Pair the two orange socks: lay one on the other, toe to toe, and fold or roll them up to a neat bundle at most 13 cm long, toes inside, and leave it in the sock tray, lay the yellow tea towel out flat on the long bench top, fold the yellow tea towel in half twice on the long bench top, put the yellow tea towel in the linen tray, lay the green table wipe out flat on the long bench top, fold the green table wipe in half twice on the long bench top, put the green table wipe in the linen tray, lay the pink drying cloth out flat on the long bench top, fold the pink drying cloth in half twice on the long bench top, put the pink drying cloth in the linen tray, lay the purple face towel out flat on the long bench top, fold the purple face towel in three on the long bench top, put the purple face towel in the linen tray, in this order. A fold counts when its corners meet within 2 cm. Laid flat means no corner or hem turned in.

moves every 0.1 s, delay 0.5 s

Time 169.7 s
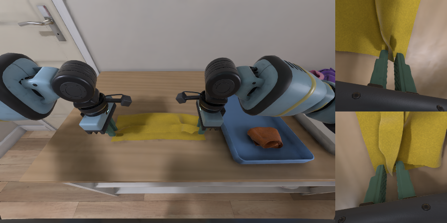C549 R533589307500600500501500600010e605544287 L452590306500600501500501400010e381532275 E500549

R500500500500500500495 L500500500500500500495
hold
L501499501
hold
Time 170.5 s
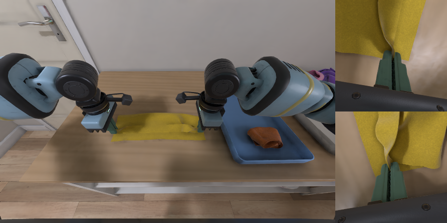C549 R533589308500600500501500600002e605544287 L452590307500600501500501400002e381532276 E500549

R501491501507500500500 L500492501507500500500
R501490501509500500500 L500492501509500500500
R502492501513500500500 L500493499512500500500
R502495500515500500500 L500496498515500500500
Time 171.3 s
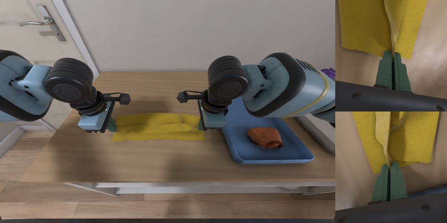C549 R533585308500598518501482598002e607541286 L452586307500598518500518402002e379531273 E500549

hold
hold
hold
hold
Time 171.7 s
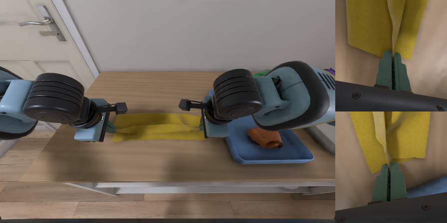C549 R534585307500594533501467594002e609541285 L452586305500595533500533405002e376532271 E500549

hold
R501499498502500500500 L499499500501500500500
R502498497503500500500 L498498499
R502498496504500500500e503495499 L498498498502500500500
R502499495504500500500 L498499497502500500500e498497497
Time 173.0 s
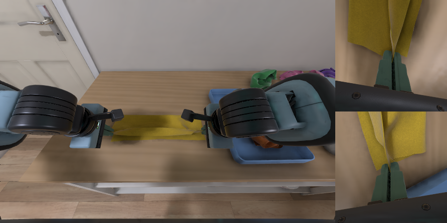C549 R534585303500590543501457590002e611540284 L451586303500593537500537407002e375531269 E500549

R499505500 L501505500
R500503500 L501503501
hold
hold
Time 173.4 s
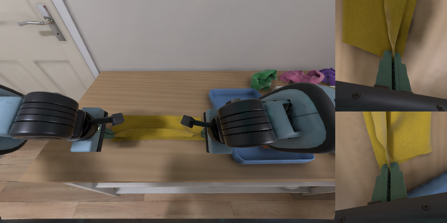C549 R534588302500590544501456590002e610542284 L451589302500593537501537407002e375533269 E500549

hold
R500497503 L500497502501500500500
R501494506 L499494504
R502491508 L499491506502500500500
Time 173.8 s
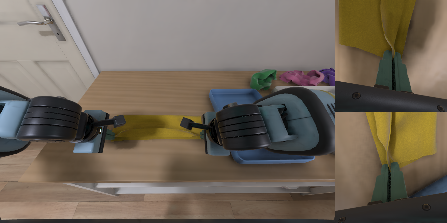C549 R534590302500590544501456590002e610543284 L451590302500593537500537407002e375534269 E500549

R502490508 L499489508502500500500
R502488509 L498488509502500500500
R502488509 L498488509502500500500
R501488508 L498489508503500500500
R501489508 L498490508503500500500
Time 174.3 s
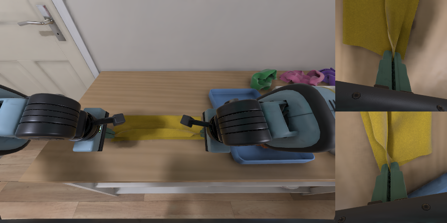C549 R535588304500590544501456590002e611542284 L451588304500592539500539408002e375533269 E500549

R501491506 L499492506503500500500
R501494504 L500494504
R501497502 L500497502
hold
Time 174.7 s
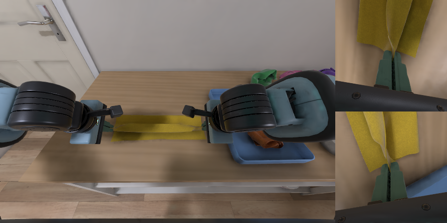C549 R535582308500590544501456590002e611539283 L450582308500591542500542409002e374531268 E500549

hold
hold
R501498502502500500500 L499497502502500500500
R502495504504500499500 L498494504504500500500
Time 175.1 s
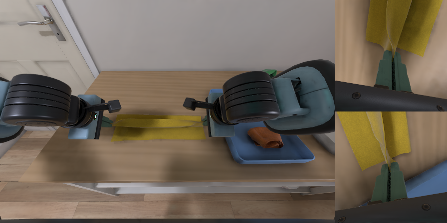C549 R536580310500590544501456590002e612538283 L450580309500590544500544410002e374530268 E500549

R503491506506500499500 L497491506506500500500
R503489508507500500500 L497489507506500500500
R503490506505500500500 L497491507505500500500
R502494504503500500500 L498494505504500501500e500495499
R501497502502500500500 L498498503502499501500
L499499501
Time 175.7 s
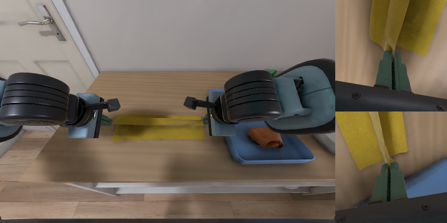C549 R536578311501588547500453588002e612537283 L449579310500588547500547412002e373530267 E500549

hold
hold
R502498503 L499499503
R501495506501501499500e500493500 L499496506501500500500
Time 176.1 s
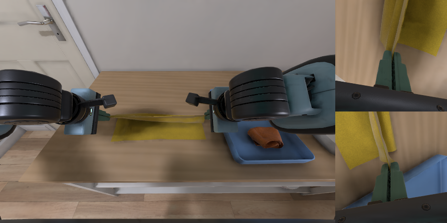C549 R537574313500585553500447585002e613536282 L449575313501585553500553415002e373528266 E500549

R501491508 L499493509
R500489510501500500500 L499492510501500501500
R500490512501500500500 L501492511502500501500
R500490513502500500500 L501492511
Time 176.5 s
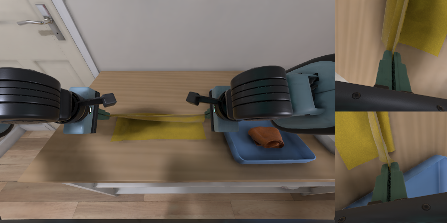C549 R537574313500585553500447585002e613536282 L449574313500585553501553415002e373528266 E500549

R500490513 L500492512501499500500
R500491513 L499493512501499500500
R500492514501501500500 L499495512
R500494514 L499496512
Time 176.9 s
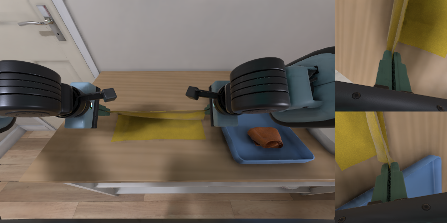C549 R537571317500584554500446584002e612533283 L449572317501584555500555416002e374527267 E500549

R501495511 L499497509
R501497507 L499498506
hold
L499499501
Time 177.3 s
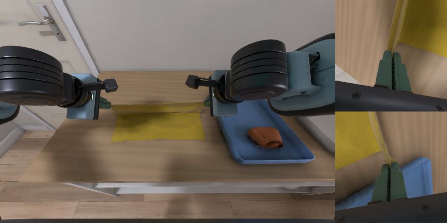C549 R537566324500583556500444583002e611532283 L449568323500583556501556417002e375526268 E500549

R501500500
L499500500
hold
hold
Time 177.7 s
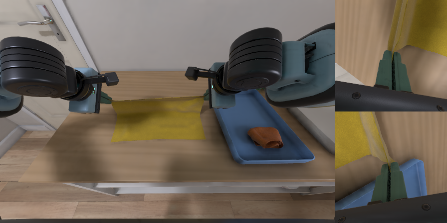C549 R537565327500583556501444583002e610532283 L449567325500583556501556417002e376526269 E500549

R501503496 L499502497
R502505493 L499505493
R502508489 L499507489499500500500
R501510487499500499500 L499509487
R501512486 L499510487498500501500
R501513486499500500500 L499510487
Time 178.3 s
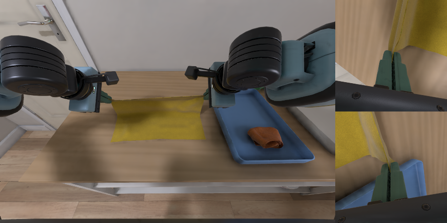C549 R537566326500583556501444583002e611532283 L449568325500583556500556417002e376526269 E500549

R501513486 L499510487
R501512487499500500500 L499511487498499500500
R501512487 L499512487497499500500
R500512486498501500500e501502500 L500512487496500500500
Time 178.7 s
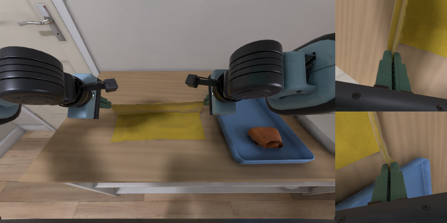C549 R537569322500583556500444583002e612534283 L449571320501584555500555416002e374527268 E500549

R501513486 L500512488496500501500e500500500
R501513486498500499500 L500512488496500501500
R501513486497500499500 L500513488496500500500
R500514486497500500500 L500515488496499500500
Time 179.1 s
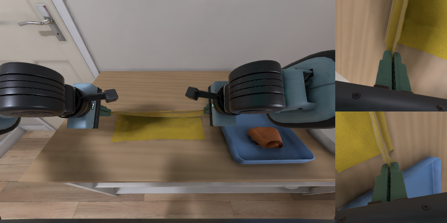C549 R537575315500584555500445584002e613536282 L449576314501585552500552415002e374529267 E500549

R500514488498500500500 L500514489496499500500
R500515489498500500500 L501514489495500500500
R499515489497500500500 L501514490495500500500
R499514489 L501513491495500501500
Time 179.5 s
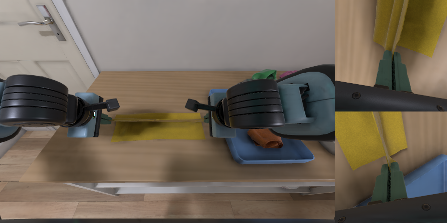C549 R537580310500586552500448586002e613538282 L449581309500588547500547412002e373530267 E500549

R499511492498500500500 L501510493496500501500
R499507495 L501507495497500500500
hold
hold
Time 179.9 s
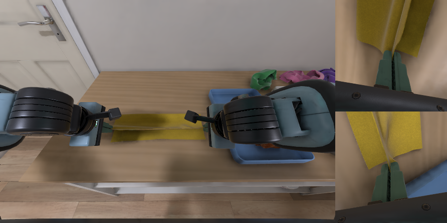C549 R536586305500587549500451587002e612541282 L449586305500591542501542409002e373533267 E500549

R500500500 L500500500
hold
hold
hold
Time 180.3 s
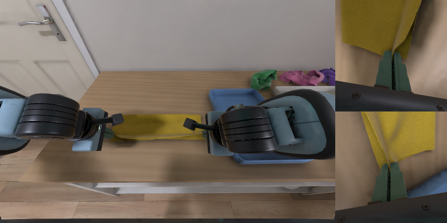C549 R536589303500588547500453588002e612543283 L450590303500593538500538407002e374534268 E500549

hold
R500499500500500500514 L500499500500500500514
R500499500500500500516 L500499500500500500516
R502498499 L499498498
R504498497 L497498497
R509497497 L491497497
R513496497 L486496497
R515491498 L484491497
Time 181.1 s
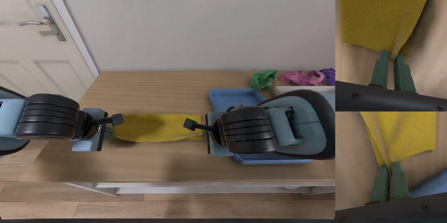C549 R536589303500588547500453588018e612543283 L450589303500593538500538407018e374534268 E500549

R515487500499500500504 L486487499500500500504
R510486504496500501500 L491487505497500499500
R504486509492499501509 L496488511494501498506e499491498
R502485514488499502500e502488498 L497485516492501497500
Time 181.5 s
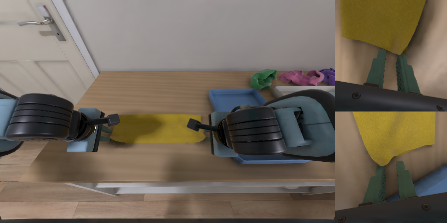C549 R541587302500588547500453588018e616543280 L445588302500593538501538407018e371534264 E500549

R502482517486499504508 L496481518490501497508
R501480518485499504500 L497479519489501497500
R501482518485499504500 L497481519489501497500
R500485515489499503500 L498484516492501497500
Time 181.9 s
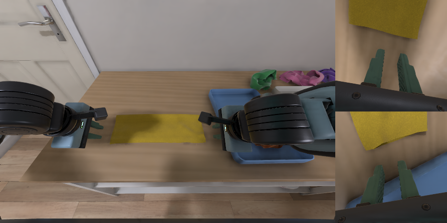C549 R544581303499591542500458591028e620539276 L442582304502594534500534406028e368531260 E500549

R500490509493500502500 L499490510495500498500
R500495504496500501500 L499495504498500499500
R500499501499500500500 L500498501
hold
